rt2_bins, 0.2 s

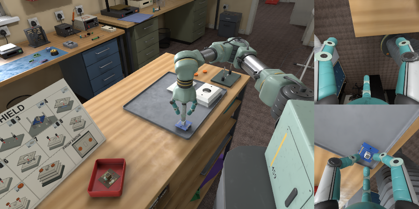R 369 -347 76, 0 0 -100, -91 41 0, 36, tips 0 -26 146, 23 13 147, -22 13 146. L 579 328 220, 0 0 -100, 0 -100 0, 142, tips 0 82 147, 71 -41 147, -71 -41 147. Base. Camera 306 306 655, 20 -75 -62, -97 -22 -5

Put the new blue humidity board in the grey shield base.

0 128 128 118 128 128 130 190 128 128 128 128 128 128 128 128 128 128 128 128 128 128 128 0 128 128 128 128 128 128 128 128 128 128 128 128
